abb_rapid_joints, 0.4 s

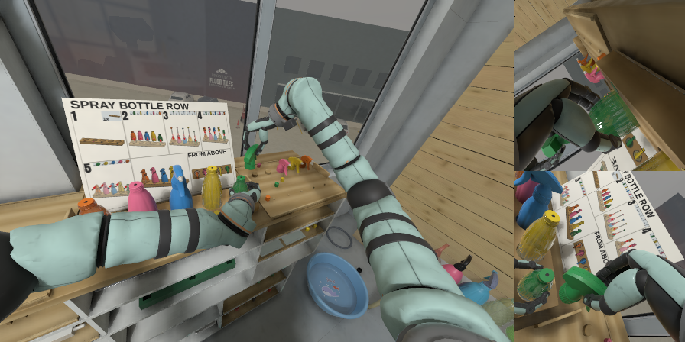R joints 78 66 -18 82 121 -111 26, 620 -309 178, 0 0 -100, 78 62 0, 13, tips 13 27 104, 17 52 105, 3 51 105. L joints 113 6 -91 75 26 -58 37, 587 -262 69, 96 -3 -29, 3 100 1, 43, tips 12 -9 104, 18 -68 105, 3 -62 105. Torso joints 131. Base. Head -31 19. Camera 227 -51 414, 68 -49 -55, -50 -85 15
T_ROB_R: MoveAbsJ [78.0,66.3,-18.4,82.2,120.6,-111.1,25.8], vmax, fine, tool0;
T_ROB_R: g_MoveTo 12.7;
T_ROB_R: Set_thumb [13.2,26.5,104.0];
T_ROB_R: Set_index [17.1,52.5,104.7];
T_ROB_R: Set_middle [3.2,51.1,105.1];
T_ROB_L: MoveAbsJ [113.4,6.2,-91.2,75.5,26.1,-58.0,36.9], vmax, fine, tool0;
T_ROB_L: g_MoveTo 43.4;
T_ROB_L: Set_thumb [12.0,-9.1,104.5];
T_ROB_L: Set_index [18.0,-67.9,105.3];
T_ROB_L: Set_middle [3.0,-62.2,105.4];
Set_torso [130.8];
Set_base [0.0,0.0,0.0];
Set_head [-31.4,19.3];

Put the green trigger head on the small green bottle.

T_ROB_R: MoveAbsJ [84.2,60.8,-20.5,72.3,139.8,-123.9,7.1], vmax, fine, tool0;
T_ROB_R: g_MoveTo 0.0;
T_ROB_R: Set_thumb [13.9,40.7,99.6];
T_ROB_R: Set_index [16.9,43.5,101.8];
T_ROB_R: Set_middle [3.5,45.6,103.0];
T_ROB_L: MoveAbsJ [113.4,6.2,-91.2,75.4,26.1,-57.9,36.9], vmax, fine, tool0;
T_ROB_L: g_MoveTo 28.7;
T_ROB_L: Set_thumb [14.1,-27.0,102.4];
T_ROB_L: Set_index [17.6,-56.4,104.1];
T_ROB_L: Set_middle [3.3,-56.2,104.0];
Set_base [0.0,-0.2,0.0];
